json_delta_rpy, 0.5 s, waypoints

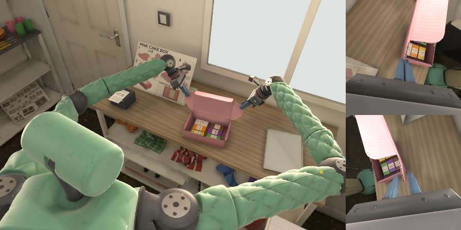R 808 -531 194, 16 53 -84, 90 -42 -9, 26. L 890 -237 181, -18 -54 -82, -98 20 8, 2. Base. Camera -230 -281 1136, 70 8 -71, 10 -99 -1

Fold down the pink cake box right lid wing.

{"right": {"position": {"x": 2.4, "y": 7.7, "z": -11.8}, "rotation": {"roll": 0.0, "pitch": -0.1, "yaw": 0.0}, "grip": 0.12}, "left": {"position": {"x": 0.0, "y": 0.0, "z": -0.8}, "rotation": {"roll": 0.4, "pitch": 0.0, "yaw": 0.0}, "grip": 0.00}}
